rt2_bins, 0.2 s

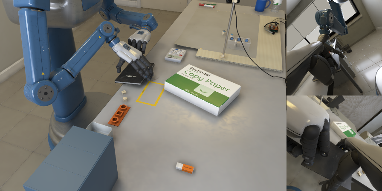R 405 -41 754, 9 -1 -100, 100 -1 9, 136, tips 21 -29 167, 30 162 168, 5 163 170, -18 163 164, -39 157 139. L 348 48 772, -1 -53 -85, 0 85 -53, 0, tips 30 -63 114, 25 -67 176, 9 -62 106, -14 -57 94, -31 -55 85. Camera 883 -1107 1529, -29 73 -62, 93 36 -1

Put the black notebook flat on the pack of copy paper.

0 128 128 129 128 128 128 0 128 132 130 129 124 131 128 125 129 128 125 130 127 127 129 128 128 128 128 128 128 255 128 128 128 128 127 128 128 128 128 128 128 128 128 128 128
